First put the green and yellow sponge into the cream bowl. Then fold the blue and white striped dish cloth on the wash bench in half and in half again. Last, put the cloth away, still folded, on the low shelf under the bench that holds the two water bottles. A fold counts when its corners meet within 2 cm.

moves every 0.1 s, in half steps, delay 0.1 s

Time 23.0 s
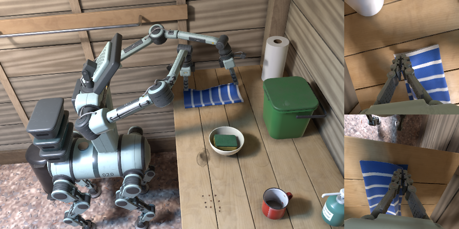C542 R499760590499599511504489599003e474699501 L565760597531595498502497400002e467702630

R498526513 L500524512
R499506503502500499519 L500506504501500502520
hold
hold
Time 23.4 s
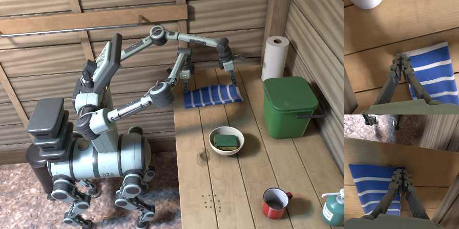C542 R499765592499599512505488599003e475702503 L565765600529596498502497400002e467705632

hold
hold
hold
R502496499 L500496500
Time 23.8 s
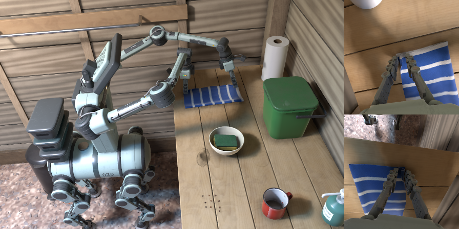C542 R499765592499599513505487599022e475702503 L565765600529596498502498400022e467705631

R502472499 L500472500
R504446495500502500500 L499446503
R508440482498514501500e486468492 L498442508
R516446468499524503500e487468482 L498452513501498502500
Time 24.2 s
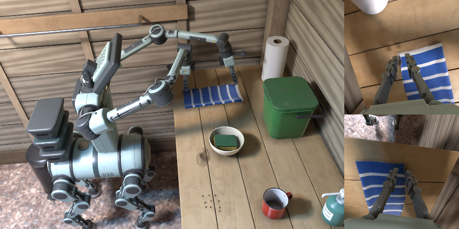C542 R500757591499599513507487599022e474699503 L565757601530596498502498400022e467703631

R525456459499530503500 L497462515
R525464451497534504500 L497468515503498501500
R525468451498534505500 L497470520503496501500
R527468450498534505500 L496470518
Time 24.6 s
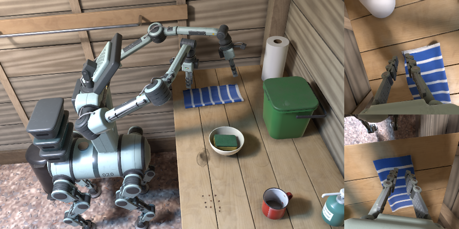C542 R505747582499599512531489594022e472693497 L564748604529596500504499400023e466700629

R527466450497536504500 L497470520501498502500
R525466451496536505500 L496470521504496503500
R526470453496534505500 L495472519
R529474458497534504540 L496474521503498501500
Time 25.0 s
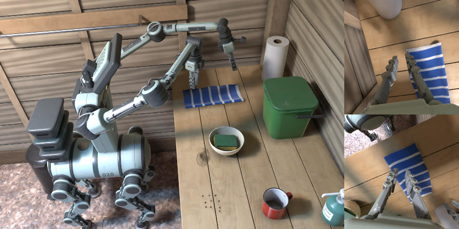C542 R511740571499599510556492582022e470690491 L563742608527596502506500400023e465698628

R529484479499534503540 L494474522501496502500
R530496497500536504540e498494517 L490476519502496503500
R530506513500536504540 L490478519
R531512522499534503540 L488480520503498501500
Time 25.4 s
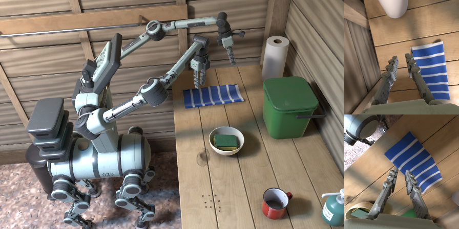C542 R518737567498599511577495564024e469689491 L561736613526597504508502400023e464696628

R531516526499534503540 L488480523503496501500
R532516528502534503540 L488480523
R532518528502534503535 L487482521502498503500
R530518529502534503500 L487482521504498503500
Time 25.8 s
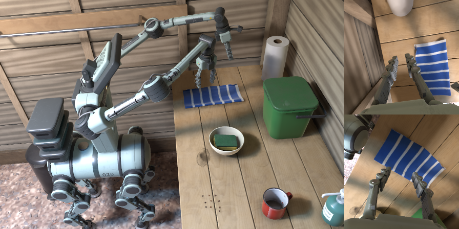C542 R525740573497599512591498541064e471692501 L559732618525597506510503401023e462693630

R530516529501534502500 L488480520503496501500
R529514527501534502500 L488482520
R522512520501526502500 L491486517501498502500
R516508512500516500500 L494492510
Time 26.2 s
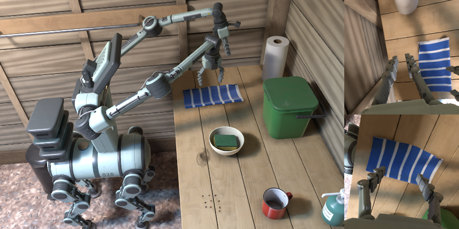C542 R531744579498599513599500515088e472697513 L556727623524597508513505401023e461691632

R508504507500508500500 L495496503
hold
L500500500
hold
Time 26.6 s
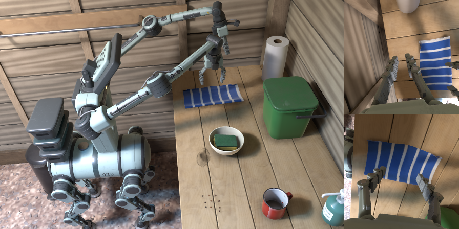C542 R532745580498599513599501511088e472698516 L555727623524597508513505401023e460691633

hold
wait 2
L501500497
hold
hold
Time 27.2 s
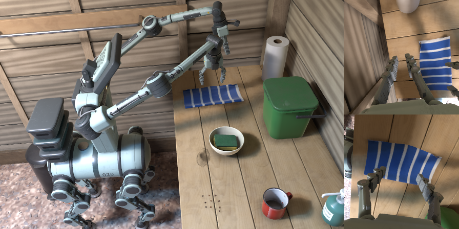C542 R533745580498599513599500511088e472698515 L555727623524597508513505401023e460691632

hold
R501522502502500499500
R501544502503500501500
R504556503503502501500
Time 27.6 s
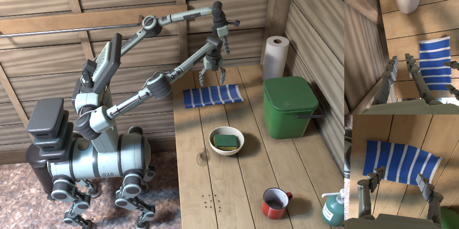C542 R533750580498599514599501511088e473700513 L555727623524597508513505401023e460691632

R502560503504502500500
R500560504
R501554502504502500500
R501542502
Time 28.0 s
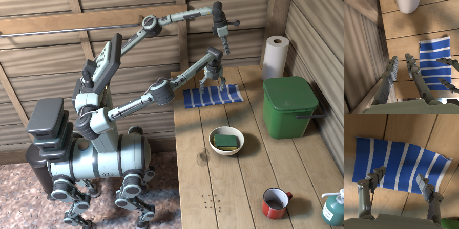C542 R533761581498599516599500510088e475704510 L555727623524597508513505401023e460691632

R502530499e503506496
R500526500 Le499494494
R498522501
R500514500
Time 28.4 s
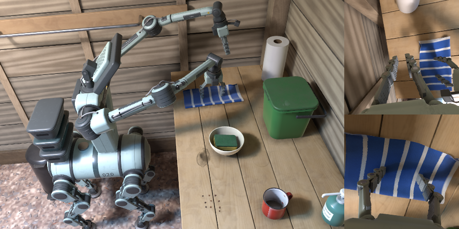C542 R533768581498598517600500510089e476706508 L555727623524597508513505401023e460691632

hold
R500512500498500501490
hold
hold
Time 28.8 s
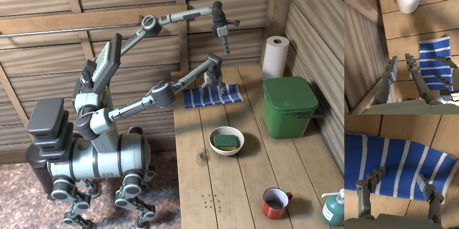C542 R533768581499599517600500510090e476706508 L555726623524597508513505401022e460690632

hold
hold
hold
R500514500501498502490
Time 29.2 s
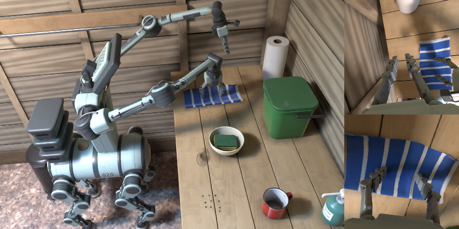C542 R533768581499599517600500510082e476706508 L555726623524597508513505401022e460690632

hold
R500514500500500500490
R500512500498500501490
R502514499498500501490
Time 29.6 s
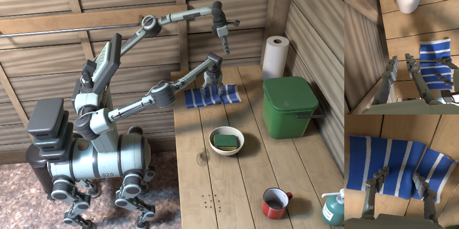C542 R533767581499598517599500510068e476706508 L555726623524597508513505401022e460690632

R501512502500500500490
R500512500501500502490
R500512500501500502490
R500512500498500501490
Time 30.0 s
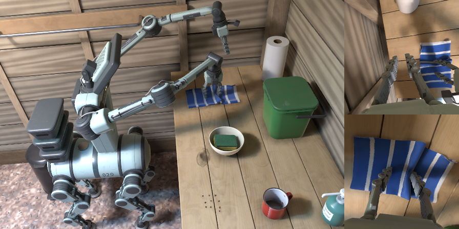C542 R533766581498598518600500510053e476706508 L555726623524597508513505401022e460690632

hold
R500512500500498500497
hold
hold
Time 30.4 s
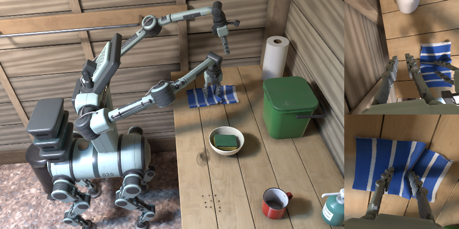C542 R533766581499598517599500510044e476706508 L555726623524597508513505401022e460690632

hold
R500512500498500501490
R500512500498500501490
hold
hold
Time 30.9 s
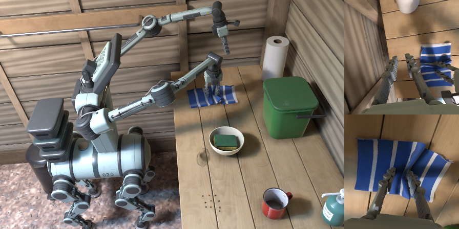C542 R533766581498599517599500510035e476706508 L555726623524597508513505401022e460690632

R500512500501500502493
hold
hold
hold
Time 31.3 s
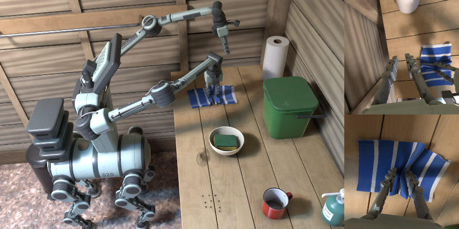C542 R533766581498598517600500510029e476706508 L555726623524597508513505401023e460690632

R500512500498500501490
R500512500498500501490
hold
hold
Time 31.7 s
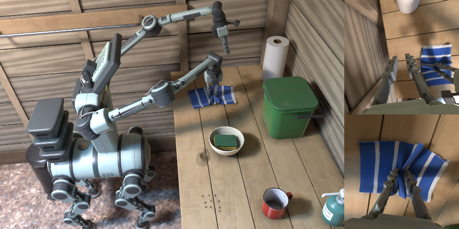C542 R533766581498599517600500510019e476706508 L555726623524597508513505401023e460690632

R500512500500500500494
hold
hold
hold
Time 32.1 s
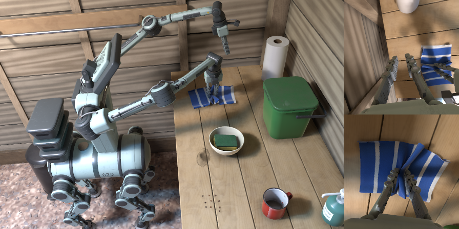C542 R533766581499599517600500510019e476705508 L555726623524597508513505401022e460690632

hold
hold
R500512500499498503494
hold
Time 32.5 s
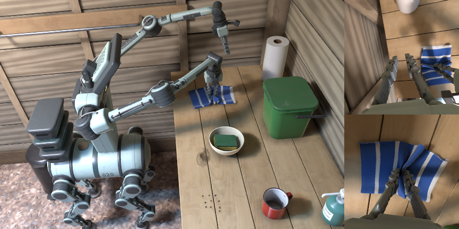C542 R533766581499599517600500510013e476706508 L555726623524597508513505401022e460690632

R500510500500500500500
hold
R500510500500500500495
R500510500500500500495
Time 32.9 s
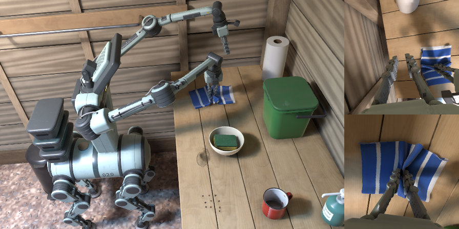C542 R533766581499598517599500510009e476706508 L555726623524597508513505401022e460690632

R500510500
hold
R500510500499500503500
hold
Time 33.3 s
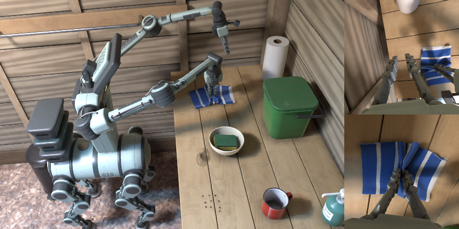C542 R533766581498598517600500510008e476706508 L555726623524597508513505401022e460690632

hold
R500510500500500500510
hold
hold
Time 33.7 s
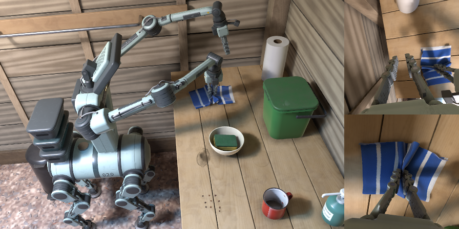C542 R533766581498598518600500510008e476706508 L555726623524597508513505401022e460690632

hold
hold
hold
R500510500498498501510
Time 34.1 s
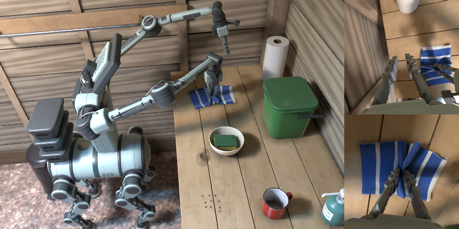C542 R533766581499598518600500510017e476706508 L555726623524597508513505401022e460690632

hold
hold
hold
R500510500500500500509
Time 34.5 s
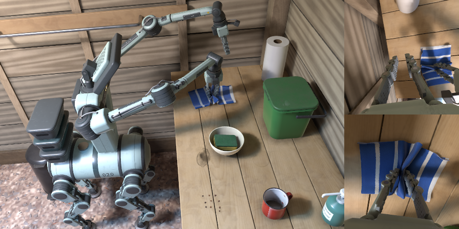C542 R533766581498599517599500510026e476706509 L555727623524597508513505401022e460690632

hold
hold
hold
R500508500501500502509
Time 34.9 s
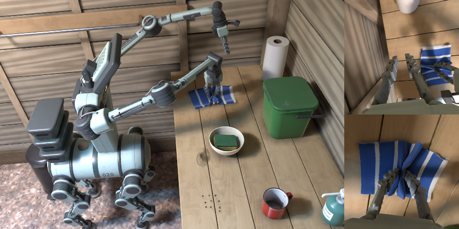C542 R533767581499599517599500510035e476706508 L555727623524597508513505401022e460690632

hold
hold
R500504500498500501500
hold
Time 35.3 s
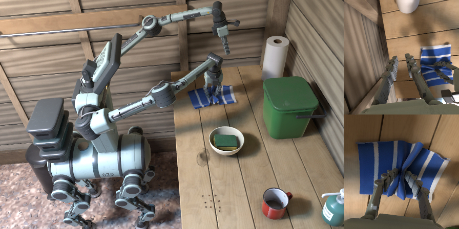C542 R533767581498598518599500510045e476706508 L555727623524597508513505401022e460690632

hold
hold
hold
hold
hold
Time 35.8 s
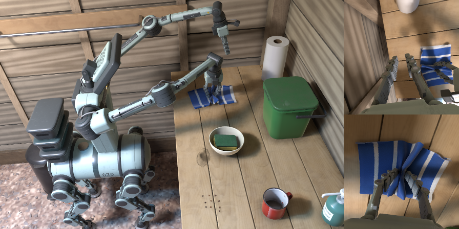C542 R533767581498599517599500510045e476706509 L555727623524597508513505401022e460690632

hold
hold
hold
hold
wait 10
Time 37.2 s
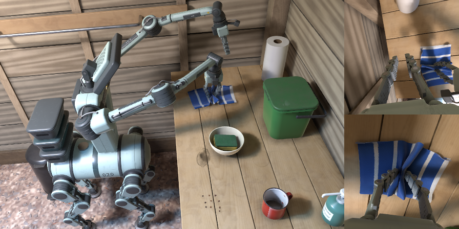C542 R533767581498599517599500510045e476706509 L555727623524597508513505401022e460690632

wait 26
R500506500500500500508
hold
hold
hold
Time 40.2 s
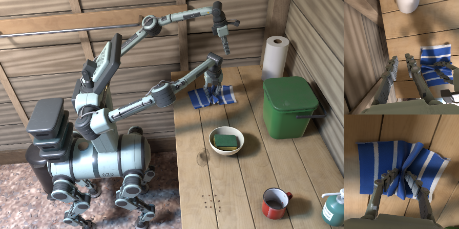C542 R533767581498599517599500510045e476706509 L555727623524597508513505401022e460690632

hold
hold
hold
hold
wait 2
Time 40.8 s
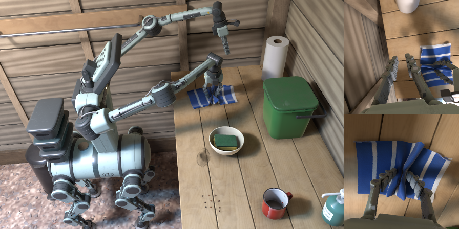C542 R533767581498599517599500510054e476706509 L555727623524597508513505401022e460690632

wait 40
R500504500500500500508
hold
hold
hold
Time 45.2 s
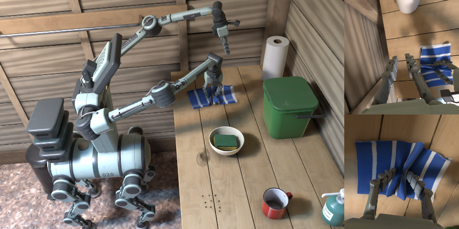C542 R533767581498599517600500510064e476706508 L555727623524597508513505401023e460690632

R499504498500500500509
hold
R500504500500500500511
R500506500
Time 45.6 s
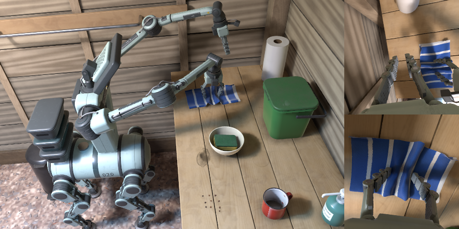C542 R533768581499599517600500510077e476706508 L555727623524597508513505401022e460690632

R500508500500500500513
R500508500
R500508500
R500508500
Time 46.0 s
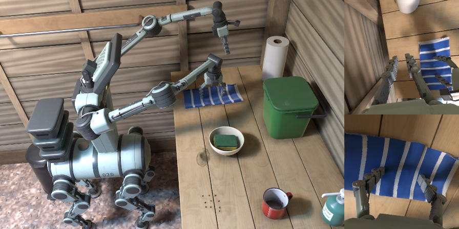C542 R533769581498598517600500510096e476706508 L555727623524597508513505401023e460690632

R500510500
hold
hold
R503492501
